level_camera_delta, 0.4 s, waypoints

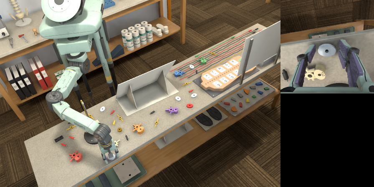R -309 1259 736, 0 100 0, -93 0 -38, 57. Base. Camera 2039, -8 71 70, 99 11 0

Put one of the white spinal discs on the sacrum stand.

R500500500500500500485 B500500500
